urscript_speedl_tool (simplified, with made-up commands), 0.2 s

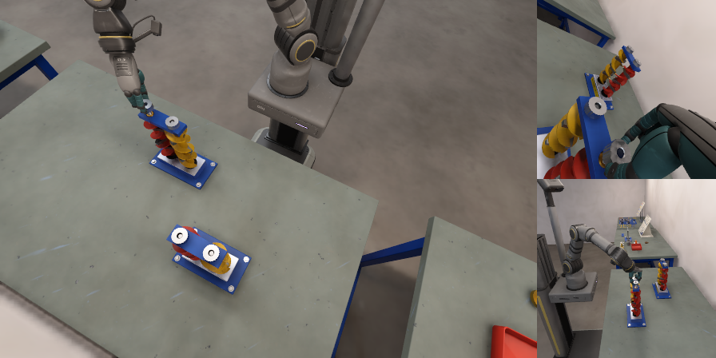R -261 470 404, 0 100 0, 15 0 -99, 15, tips 13 19 104, 13 56 105, 6 37 53. Base. Camera 1502, 7 90 42, 100 -8 0

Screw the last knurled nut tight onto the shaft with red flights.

speedl(in_tool([-0.002, 0.000, 0.019, 0.00, 0.00, 0.00]), a=5)
rq_move(254)
set_thumb([0.007, 0.004, 0.003])
set_index([0.000, 0.000, 0.000])
set_middle([0.000, 0.000, 0.000])
set_base([0.000, 0.000, 0.00])
